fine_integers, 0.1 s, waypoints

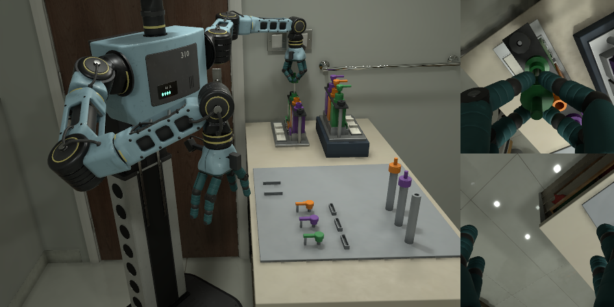R 471 -231 247, 0 0 -100, 0 100 0, 112, tips 19 -66 131, 19 66 131, -19 66 131, -19 -66 131. L 69 737 232, 0 0 -100, 99 11 0, 2, tips 19 8 130, 19 -10 130, -19 -10 130, -19 10 129. Base. Camera 984 -803 720, -58 69 -43, 78 63 -4
47064,-23058,24740,-4,-31391,14,11170,1857,-6586,13115,1857,6571,13121,-1857,6571,13121,-1857,-6571,13121,6921,73736,23152,-20991,-23357,11,161,1902,820,12967,1857,-961,12958,-1857,-1033,12960,-1857,972,12926,0,0,0

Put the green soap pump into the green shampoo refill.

47060,-23130,24706,-1,-31407,-1,11170,1857,-6583,13117,1857,6567,13123,-1857,6567,13123,-1857,-6567,13123,6942,73690,21700,-19597,-24528,-65,0,1787,142,12678,2257,138,12449,-1457,250,12368,-1457,-159,12424,6,20,-1
